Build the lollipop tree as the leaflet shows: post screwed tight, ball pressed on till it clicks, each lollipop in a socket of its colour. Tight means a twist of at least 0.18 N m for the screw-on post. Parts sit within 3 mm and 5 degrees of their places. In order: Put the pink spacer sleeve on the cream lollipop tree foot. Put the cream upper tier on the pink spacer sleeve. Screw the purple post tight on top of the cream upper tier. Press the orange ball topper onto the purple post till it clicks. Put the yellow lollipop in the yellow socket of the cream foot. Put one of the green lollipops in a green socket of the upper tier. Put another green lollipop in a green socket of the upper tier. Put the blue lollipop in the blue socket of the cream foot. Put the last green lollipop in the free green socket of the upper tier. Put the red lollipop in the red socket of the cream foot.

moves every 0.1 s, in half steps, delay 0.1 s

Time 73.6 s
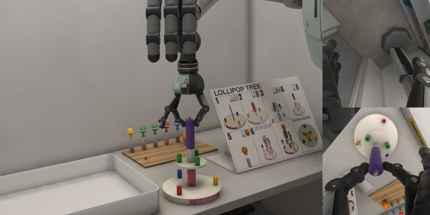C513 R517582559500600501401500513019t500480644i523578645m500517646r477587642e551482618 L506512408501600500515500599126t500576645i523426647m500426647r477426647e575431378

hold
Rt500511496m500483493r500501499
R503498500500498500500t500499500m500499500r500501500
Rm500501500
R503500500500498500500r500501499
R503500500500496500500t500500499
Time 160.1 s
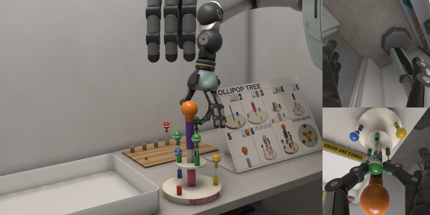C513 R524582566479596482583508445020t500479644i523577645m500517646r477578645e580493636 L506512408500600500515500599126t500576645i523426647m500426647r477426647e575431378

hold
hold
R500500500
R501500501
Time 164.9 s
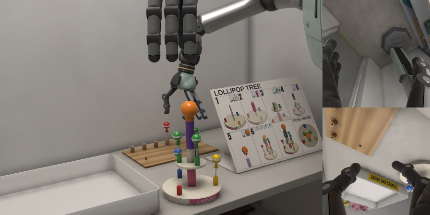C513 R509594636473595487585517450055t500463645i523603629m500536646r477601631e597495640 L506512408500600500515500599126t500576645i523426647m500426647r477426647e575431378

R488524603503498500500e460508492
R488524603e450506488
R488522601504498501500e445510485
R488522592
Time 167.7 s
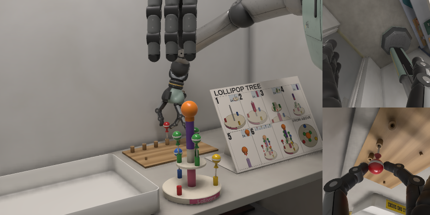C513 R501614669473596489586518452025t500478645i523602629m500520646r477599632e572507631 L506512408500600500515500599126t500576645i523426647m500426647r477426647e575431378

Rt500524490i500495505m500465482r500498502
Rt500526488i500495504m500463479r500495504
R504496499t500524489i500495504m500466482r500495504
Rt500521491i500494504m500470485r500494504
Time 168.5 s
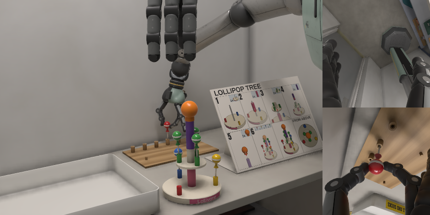C513 R502614669473596489586519452020t500480644i523588640m500518646r477588640e573507631 L506512409500600500515500599126t500576645i523426647m500426647r477426647e575431378

R501492499t500516494i500495503m500477490r500493504
R501480499i500496502r500494503
R503466497t500516494m500478490
R503452497t500515495i500498501m500478491r500497501
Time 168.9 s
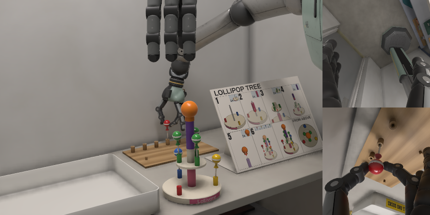C513 R502610669473596489586518452020t500480644i523583643m500518646r477580644e574505632 L506512409501600500515500599126t500576645i523426647m500426647r477426647e575431378

R503448489500496500500i500498501m500479491r500497501
R501454467500490500500i500498501
R500470452500482500500
R497484443500472500500t500514495i500498501m500480492
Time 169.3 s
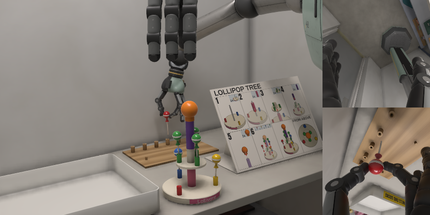C513 R502601663474596487589519459020t500480645i523581644m500518646r477577645e579499635 L507512409500600500515500599126t500576645i523426647m500426647r477426647e575431378

R497494441499464499500m500481492
R497496441499462499500
R498498439499464499500t500513495m500482493
R497496441499464501500
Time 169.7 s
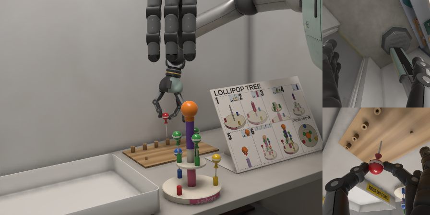C513 R501601650479596480597518485020t500480645i523580645m500518646r477577645e577497634 L506512408501600500515500599126t500576645i523426647m500426647r477426647e575431378

R498494442499464501500
R500494441499464499500
R498496439499464499500
R495496439499462499500e469490486
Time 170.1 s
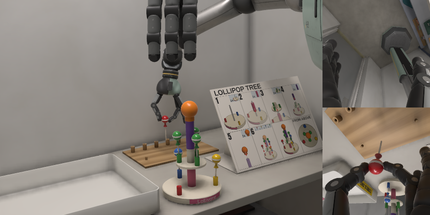C513 R500600637486595474598518512020t500480645i523580645m500518646r477577645e574496633 L507512408500600500515500599126t500576645i523426647m500426647r477426647e575431378

R497498441499464499500e466488486
R497496441500464500500
R498496442500464500500
R497498441499464499500
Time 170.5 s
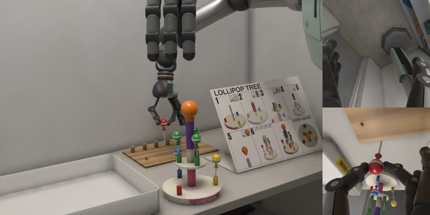C513 R499600625494596471590517539020t500480645i523580645m500518646r477577645e568493630 L506512408501600500515500599126t500576645i523426647m500426647r477426647e575431378

R495496439499464499500e466506478
R497496441500464500500
R500498441500464500500
R498498442499464499500
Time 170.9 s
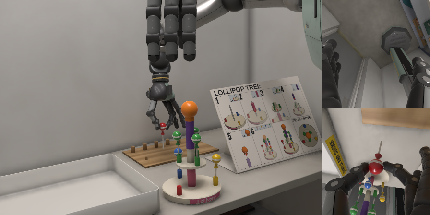C513 R497600611503595470576517562020t500480645i523580645m500518646r477577645e562493627 L506512408501600500515500599126t500576645i523426647m500426647r477426647e575431378

R498496442499464499500
R497496441500464500500
R500496441500464500500
R500496441499464499500
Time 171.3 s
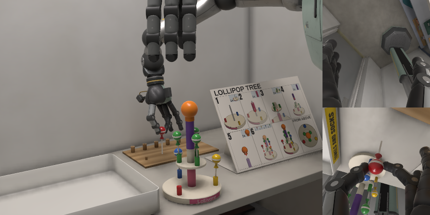C513 R496599599512595472556517581020t500480645i523580645m500518646r477577645e554491621 L506512408501600500515500599126t500576645i523426647m500426647r477426647e575431378

R498498439500464497500
R498498439501462499500e457506461
R498498442500464500500
R498498439500464500500
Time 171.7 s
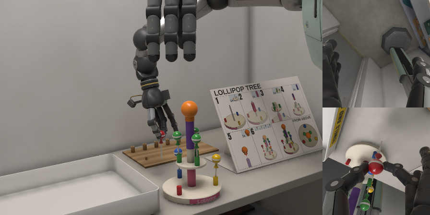C513 R496599586520595476532517593020t500480645i523580645m500518646r477577645e546491613 L506512408500600500515500599126t500576645i523426647m500426647r477426647e575431378

R497498441500464500500
R498498442500464500500
R500498443500464500500
R500496441500464500500
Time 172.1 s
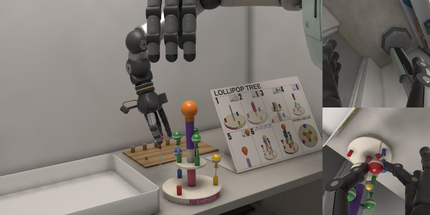C513 R495599573526595483505516599020t500480645i523580645m500518646r477577645e538490604 L506512408501600500515500599126t500576645i523426647m500426647r477426647e575431378

R500498441501464499500
R500498441501464499500
R501498442500464500500
R502498441500464500500
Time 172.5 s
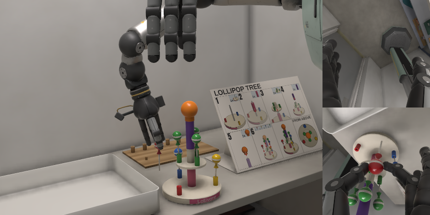C513 R494599560530595491477516596020t500480645i523580645m500518646r477577645e531489592 L506512408501600500515500599126t500576645i523426647m500426647r477426647e575431378

R509498442500464500500
R517496446500464500500
R529494453501464499500
R541494461501464499500
